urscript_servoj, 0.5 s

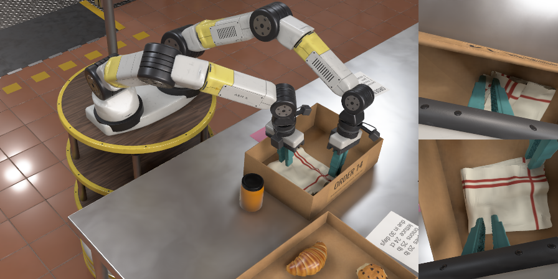R joints 4 51 45 83 -35 60 -47, 633 114 60, -2 21 -98, 100 7 -1, 14. L joints 8 51 -2 64 3 64 -6, 741 227 20, 1 -17 -98, 7 -98 17, 12. Camera 1465 -942 1281, -57 50 -65, 65 76 1
servoj([0.0635, 0.8928, 0.7785, 1.4462, -0.6160, 1.0536, -0.8170]) # right
rq_move(222) # right
servoj([0.1356, 0.8942, -0.0372, 1.1151, 0.0499, 1.1189, -0.1096]) # left
rq_move(227) # left

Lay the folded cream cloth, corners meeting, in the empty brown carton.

servoj([0.1551, 0.8954, -0.0221, 1.1160, 0.0682, 1.1199, -0.1270]) # left
rq_move(235) # left
